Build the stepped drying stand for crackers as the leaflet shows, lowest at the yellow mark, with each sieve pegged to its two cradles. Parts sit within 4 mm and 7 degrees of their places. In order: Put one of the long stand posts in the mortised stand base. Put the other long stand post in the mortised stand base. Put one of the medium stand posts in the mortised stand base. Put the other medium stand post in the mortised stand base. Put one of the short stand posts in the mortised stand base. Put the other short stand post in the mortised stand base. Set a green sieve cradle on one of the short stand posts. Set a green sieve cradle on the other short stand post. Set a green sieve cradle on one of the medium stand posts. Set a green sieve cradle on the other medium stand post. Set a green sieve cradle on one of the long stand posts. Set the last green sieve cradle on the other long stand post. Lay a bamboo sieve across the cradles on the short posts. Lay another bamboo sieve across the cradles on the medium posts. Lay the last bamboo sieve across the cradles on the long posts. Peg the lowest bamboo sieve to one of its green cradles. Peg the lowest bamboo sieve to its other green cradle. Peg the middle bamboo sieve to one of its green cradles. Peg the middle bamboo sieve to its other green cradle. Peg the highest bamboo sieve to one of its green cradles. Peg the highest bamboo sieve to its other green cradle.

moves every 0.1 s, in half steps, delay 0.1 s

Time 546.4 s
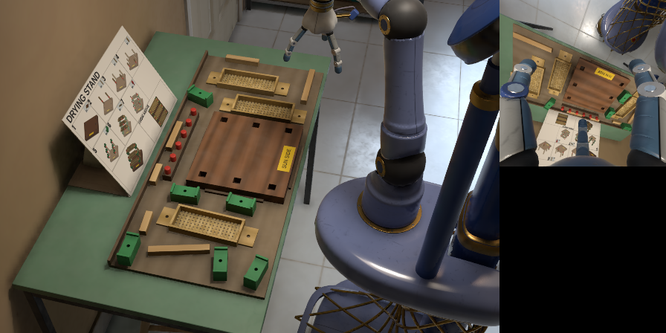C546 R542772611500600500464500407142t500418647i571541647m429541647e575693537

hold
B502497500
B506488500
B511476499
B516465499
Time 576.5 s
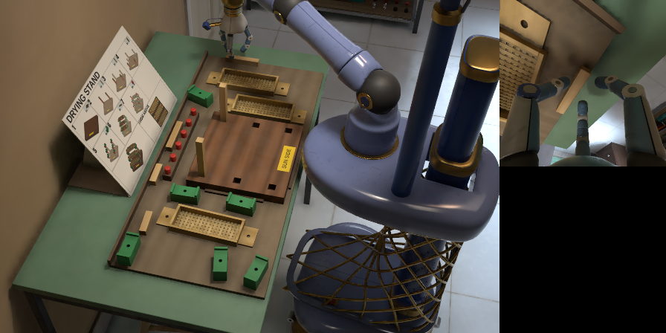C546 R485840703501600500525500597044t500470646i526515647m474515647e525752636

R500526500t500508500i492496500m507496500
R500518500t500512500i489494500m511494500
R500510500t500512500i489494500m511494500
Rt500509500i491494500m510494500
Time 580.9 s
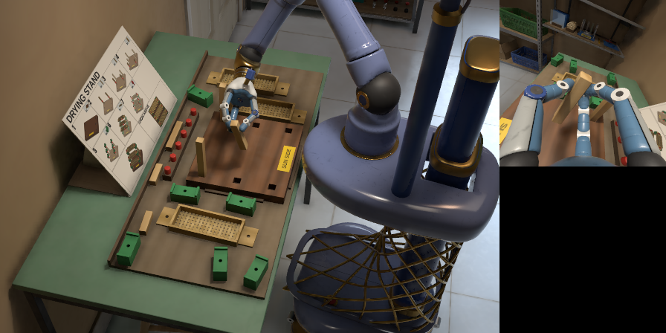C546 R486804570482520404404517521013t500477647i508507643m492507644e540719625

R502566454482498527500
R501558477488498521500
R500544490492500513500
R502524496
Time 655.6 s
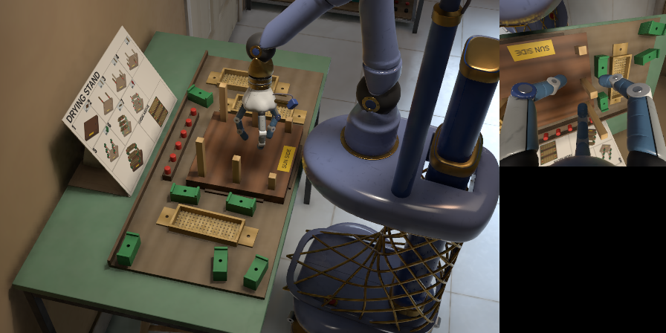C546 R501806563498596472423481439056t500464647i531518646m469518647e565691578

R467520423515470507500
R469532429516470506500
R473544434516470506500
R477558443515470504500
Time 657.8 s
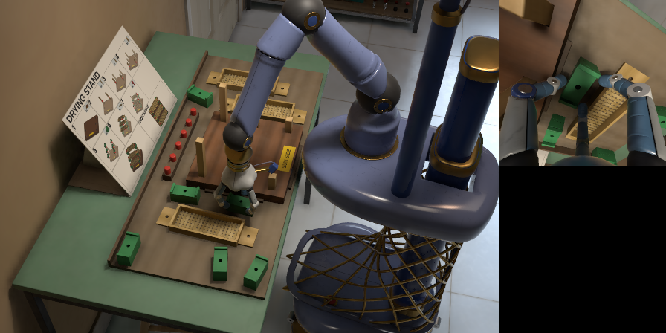C546 R490839537501600500468501405056t500464647i531518646m469518647e527709566

R500514500t500512500i490494500m510494500
R500508500t500509500i490494500m510494500
Rt500503499i499498499m502498499
Rt500508496i495494496m505494496
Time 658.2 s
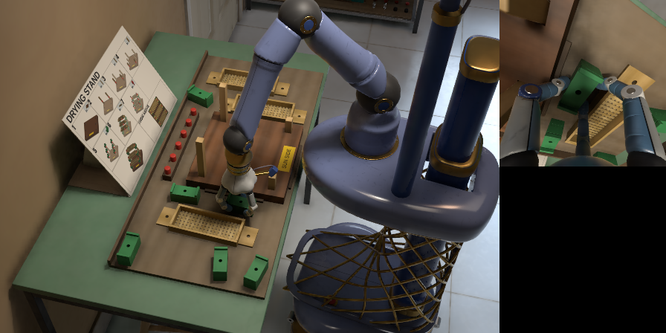C546 R490842537501600500468501405042t500469648i523516647m477515647e525711565

Rt500513494i490490494m510491494
Rt500515494i489490494m511490494
Rt500517494i490490495m510489495
Rt500515495i492491496m508491496
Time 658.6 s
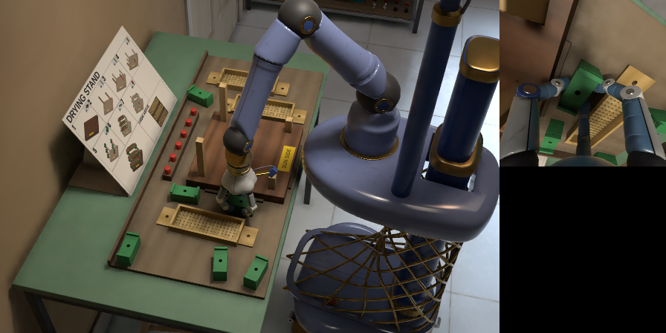C546 R490842537501600500468501405034t500469646i517514644m483514644e524711564

Ri493491496m507491496
R500494500i494491497
R501476502
R505454504500498500500
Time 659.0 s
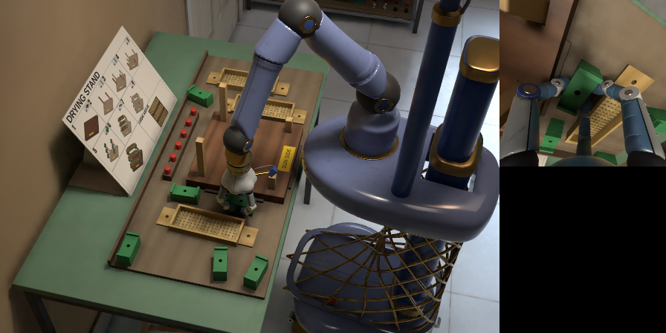C546 R490841537501600500468501405032t500469647i515514643m485514643e525710565

R524436517503496500500
R545428529503494500500
R559428539504494499500
R564436543506494498500
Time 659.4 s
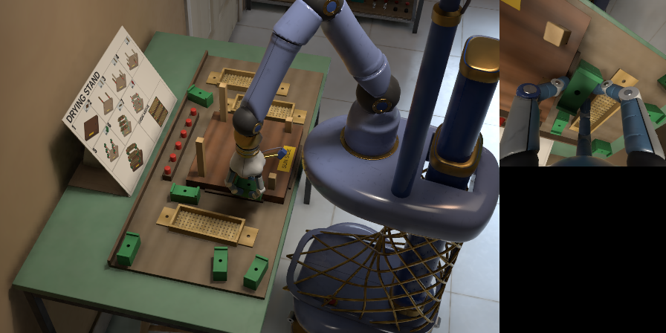C546 R497827542500600502471502404031t500469647i515514643m485514643e536702569

R565452540505494497500
R560468536505494497500
R541496527
R522520514502498499500
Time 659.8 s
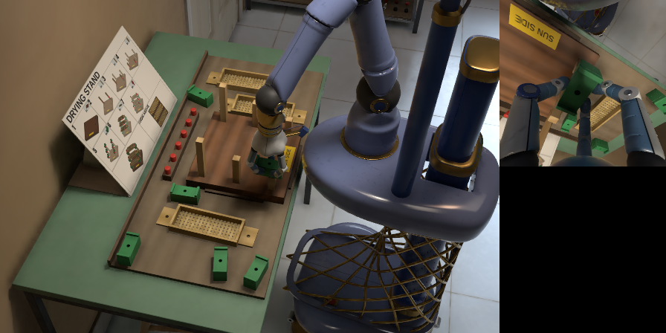C546 R510818550500600505475505403031t500469647i515514643m485514643e556693572

R506520505500498497500
hold
hold
hold
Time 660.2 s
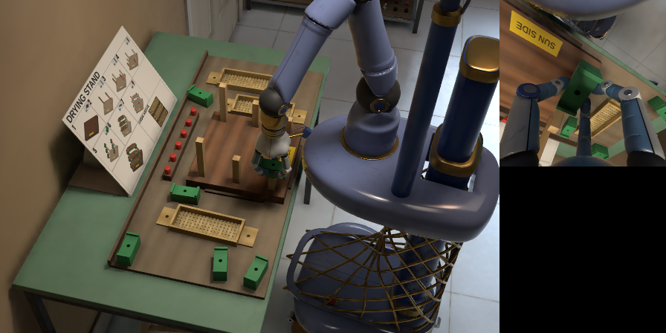C546 R512821551501600505476505403031t500469647i515514643m485514643e555694572

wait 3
R500500500
R499504498500502497500
R499506498
R499508498
R500510500
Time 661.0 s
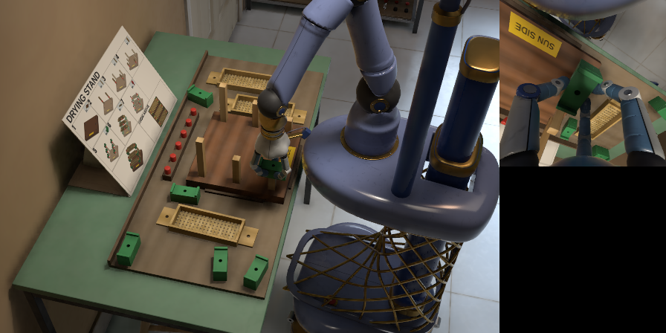C546 R512822551503600506475506403031t500469647i515514643m485514643e553694572

R500512500500502500500
R498510501
R500510500
R500510500
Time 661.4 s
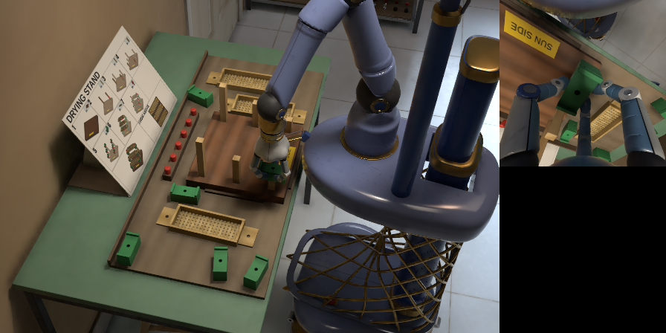C546 R512824551503600506475506403031t500469647i515514643m485514643e550695572

R500510500
R500508500
hold
hold
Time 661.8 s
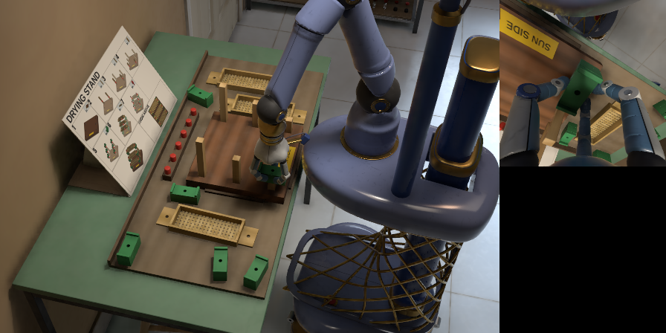C546 R512827551503600506475506403031t500469647i515514643m485514643e548696571

hold
Rt500508498i497496499m502496499
Rt500500501i499500500m501500500
R500498500t500499500i501500500m499500500
Rt500499499i502500500m498501500
Rt500499499i503501500m497501500
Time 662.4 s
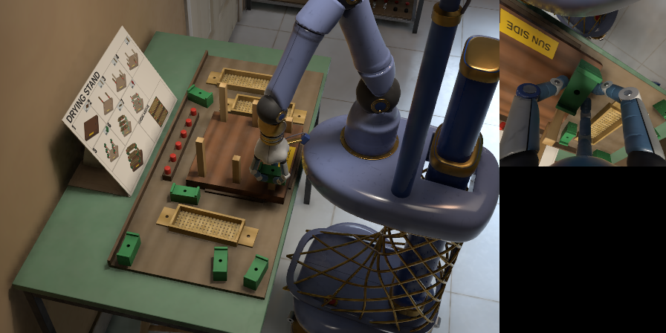C546 R512826551503600506474506404034t500467648i515515644m485515643e548696571

Rt500498499i503501500m497501500
Rt500492500i514505502m487504502
Ri514504502m486504503
Rt500497500i513503502m487503502
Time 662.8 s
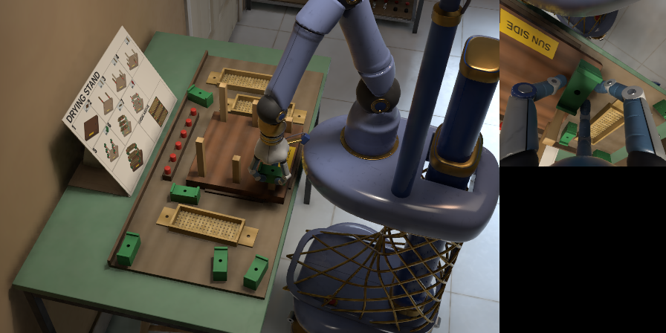C546 R512826551503600506474506404047t500462647i522517645m478517644e548696571

Rt500501500m493501501
R500496500i504501501m496500501
R500476500
R498456497500504500500
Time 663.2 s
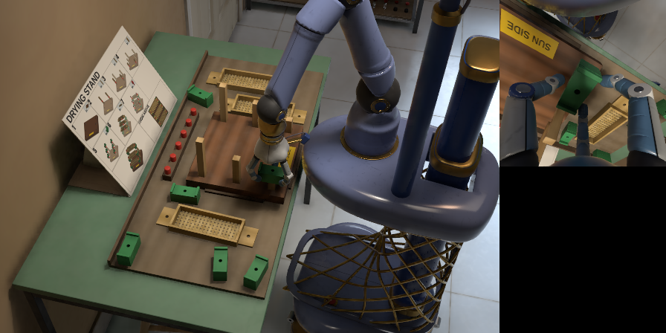C546 R512825551503600506474506404060t500461647i532519646m468519646e549696572

R488454479499518498500i501500500
R475464459499530498500
R466484445500534497500
R464498442500536497500
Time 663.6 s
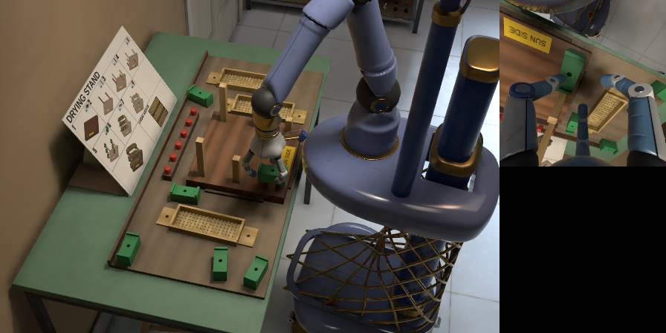C546 R508817544504600505460506409061t500461647i533519646m467519647e554694571

R464508442499536498500
R464512442500536500500
R464516442500536500500
R464516442499536498500
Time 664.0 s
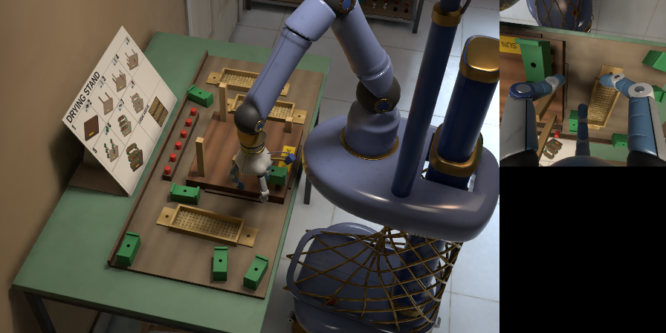C546 R500819532507600504436508424061t500461647i533519646m467519647e543699566

R466516441499536498500
R466518441500536500500
R464518442500536500500
R464516442500536500500
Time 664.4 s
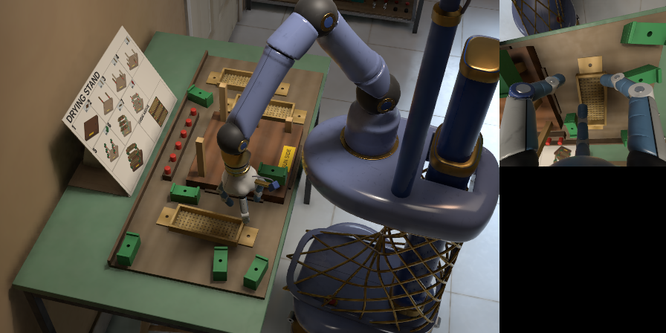C546 R492823518510599503417510444061t500461647i533519646m467519647e533705559

R465516444502536499500
R465518444502536499500
R464518442502536499500
R467518443502534499500
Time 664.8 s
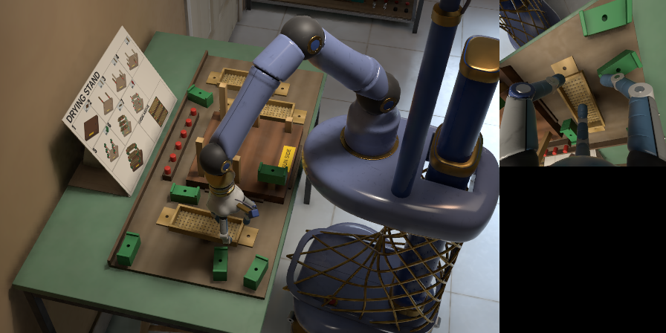C546 R484827506512599502405512470061t500461647i533519646m467519647e525714550

R468520444502534499500
R469524449502534499500
R474528460500528500500
R484526474500520500500
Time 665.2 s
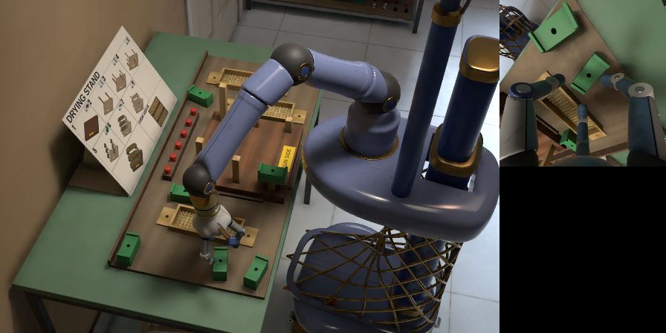C546 R477832494514599501401514495061t500461647i533519646m467519647e520725541

R492514489
R498504497
hold
hold
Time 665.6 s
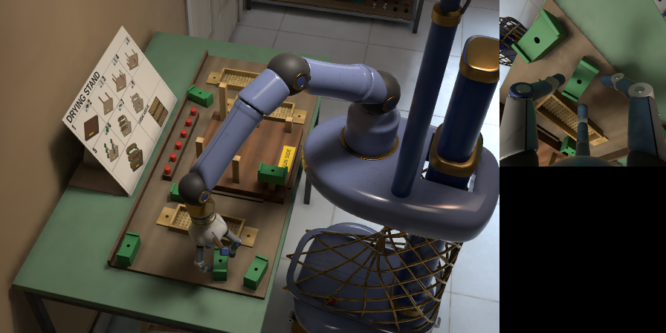C546 R475835492514599500401514501061t500461647i533519646m467519647e518729538

hold
R498500501500502500500
hold
R500500500500500500500
hold
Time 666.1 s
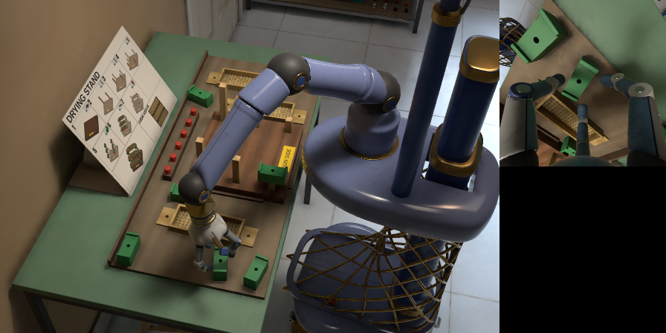C546 R475835492514599500401514502061t500461647i533519646m467519647e518729538

hold
R500512500
R500526500
R500530500
R500524500t500503500i498499500m502499500
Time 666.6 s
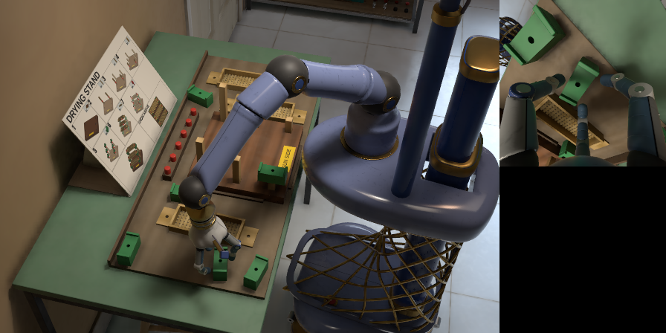C546 R475838492514599500401514502061t500461647i533519646m467519647e517731538

R500520500t500509500i493496500m507496500
R500514500t500512500i490494500m510494500
Rt500506500i490494500m510494500
Rt500496500i490494500m501499500
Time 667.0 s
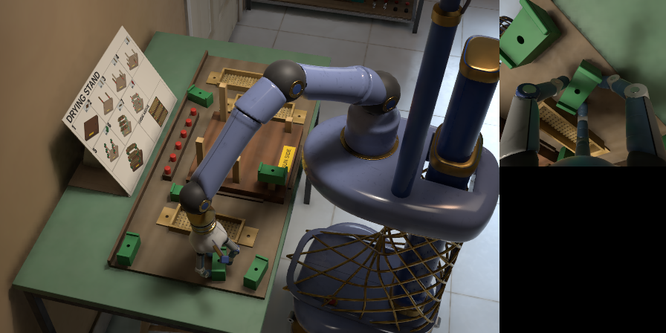C546 R475842492514599500401514502046t500469647i527516647m474516647e516733537

Rt500506498i497496498m504496498
Rt500513496i492494495m510493495
Rt500518494i489492493m515491493
R500500500m512491494
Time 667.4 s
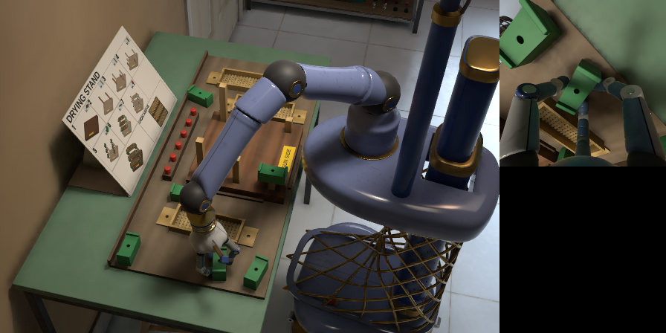C546 R475842492514599500401514502038t500469647i520514645m479514645e516733537

Rt500517495i491491496m510490495
Rt500516495i494491497m506490497
R500496500i494491497m507491496
R501476502500502500500
R502448503500504500500
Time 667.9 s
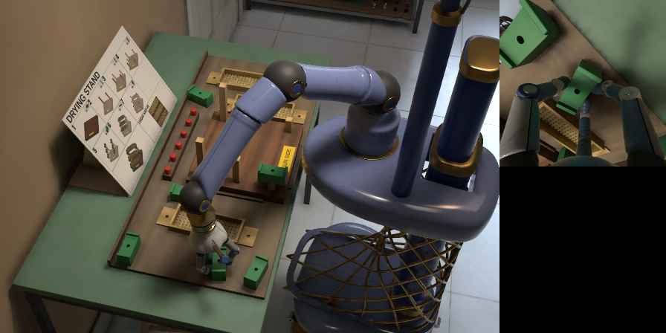C546 R475842492514599500401514502032t500469647i515514644m485514644e516733537

R508424514501516502500
R512414528502530503500
R522418548501534502500
R527432566501536502500
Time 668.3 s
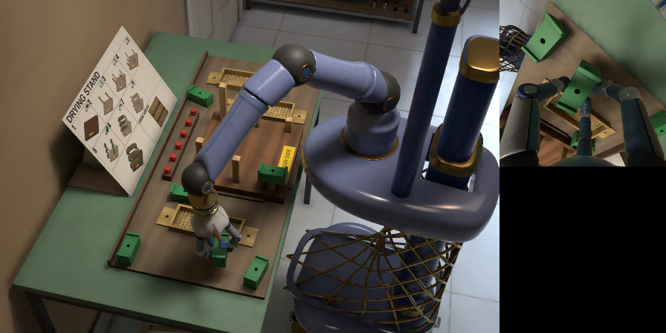C546 R476827495512599499402512514031t500469647i515514644m486514643e522722541

R532448580501536502500
R537460587501536502500
R538472591500536500500i495491496m504490497
R539482593500536500500
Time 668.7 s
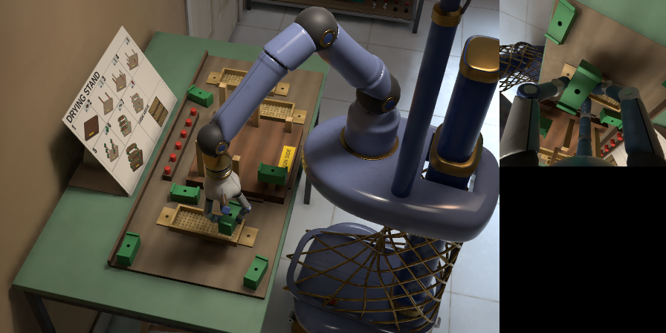C546 R483815511509599495409510541031t500469647i515514644m486514643e534707552

R538488595502536499500
R541490596502536499500m505491496
R541492596500534500500
R540494594500536500500
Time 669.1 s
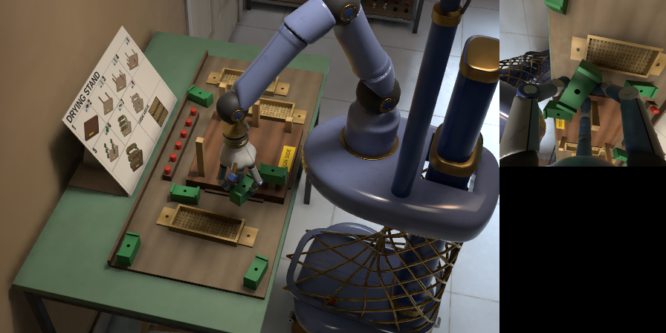C546 R492812531507599493424510564031t500469647i514514644m486514643e546698562

R538494595499536498500
R540492594499536498500
R540492594499536498500
R540494594499534498500
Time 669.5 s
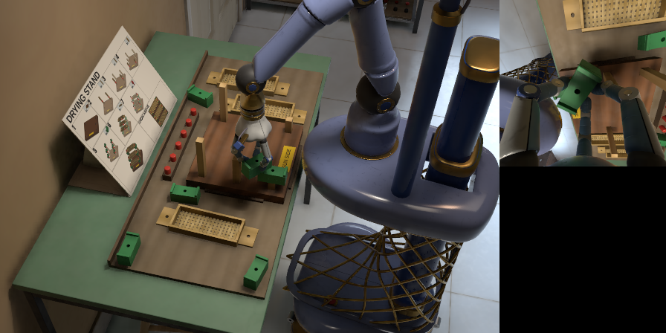C546 R501810552504599489444511582031t500469647i514514643m487514643e558693570

R538494595499534498500
R538494595499536498500
R540494594499536498500
R540494594498534497500
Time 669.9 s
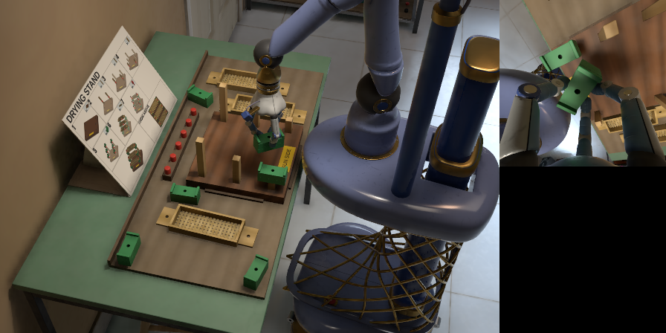C546 R510809573501599486468514594031t500469647i514514643m487514643e569691575

R538498595498536497500
R538506595499536496500
R537514594499534496500
R535524591498534497500
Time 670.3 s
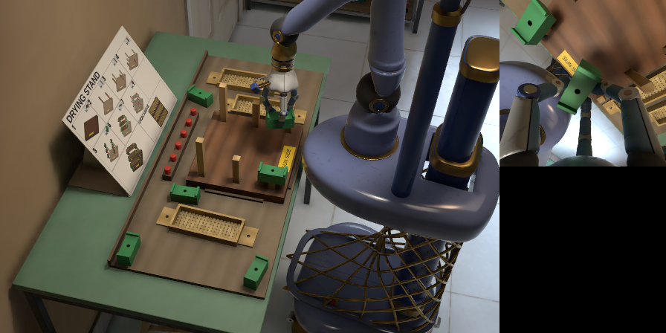C546 R519809593498599483495517598031t500469647i514514643m487514643e573690578

R529534575498532497500
R522542555498526497500
R513544535500520497500
R506536518500514497500
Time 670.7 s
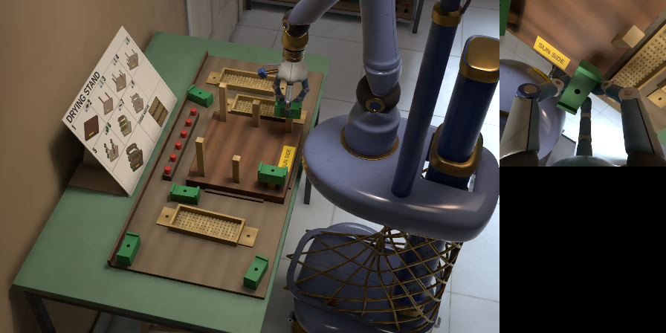C546 R526816609496598480519520596031t500469647i514514643m487514643e565692583

R502520506m503490497
R501506502
hold
hold
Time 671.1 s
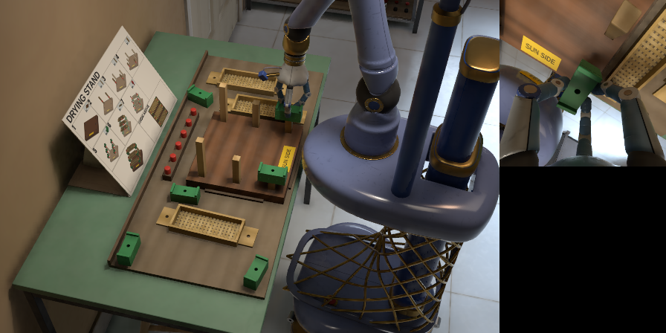C546 R527821611496598481525520595031t500469647i514514643m487514643e559693586

hold
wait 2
R502500499503500500500
R502500499507500500500
R503500498509502499500
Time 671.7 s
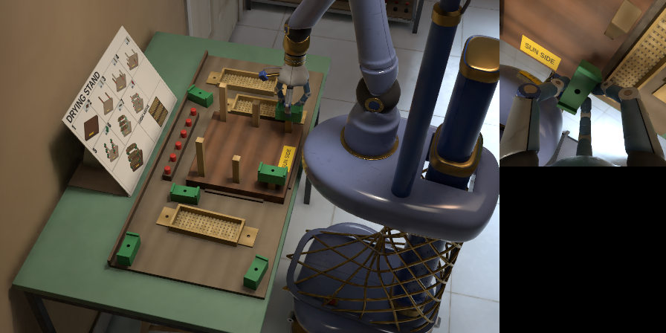C546 R527821611496598482525519595031t500469647i514514643m487514643e560693585

R502500496510502497500
R502502499509500499500
R500506500
R500510500
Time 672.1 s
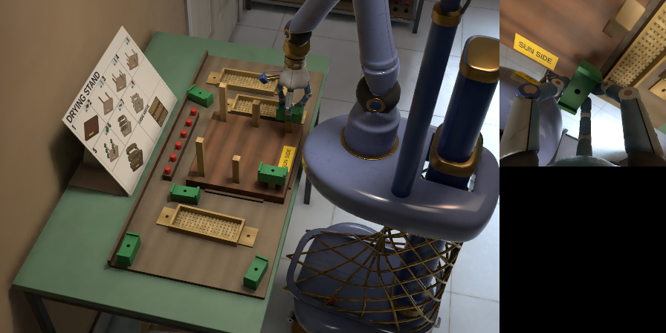C546 R527821611497599489525512596031t500469647i514514643m487514643e562692583

R500510500
R500510500
R500510500
R500510500
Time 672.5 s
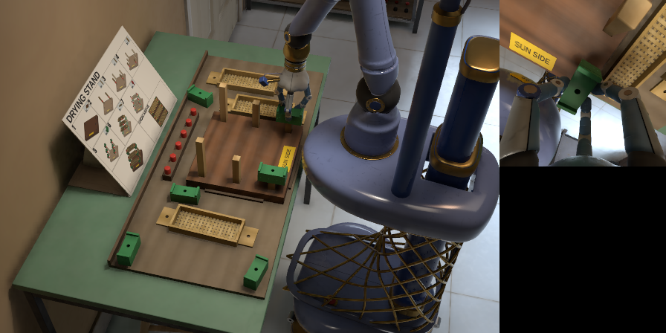C546 R527824611497599489525512596031t500469647i514514643m487514643e559693584

R500510500
R500508500
hold
hold
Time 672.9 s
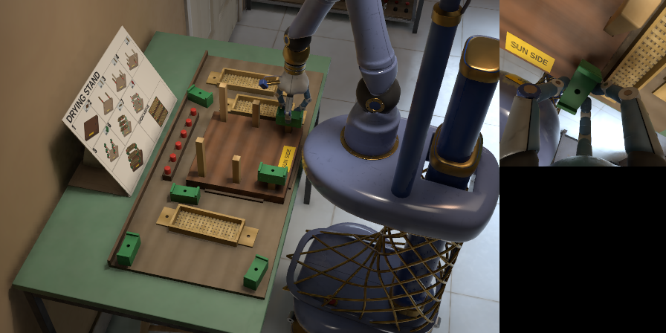C546 R527826611497599489525512596031t500469647i514514643m487514643e557694585

hold
Rt500513496i497494498m502492498
R500500500t500504499i499498500m501497500
Rt500499500i501500500m499500500
Rt500499500i501500500m499501500
Rt500498500i502501500m498501500
Rt500498500i503501500m497501500
Rt500495499i509504501m491503501
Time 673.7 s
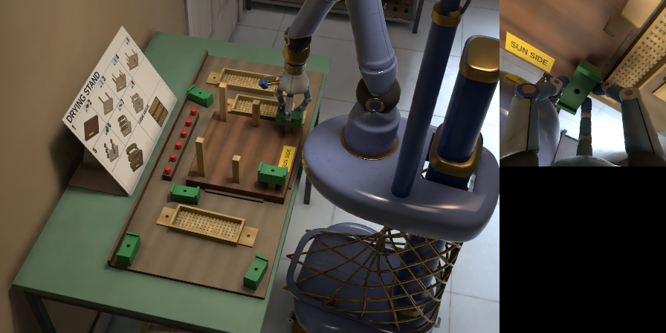C546 R527826611497599489525512596034t500467647i515515643m486515643e557694585

Rt500493499i514504502m486504502
Rt500495500i514503503m486503503
Rt500499500i510502502m489502502
R500494500i506501501
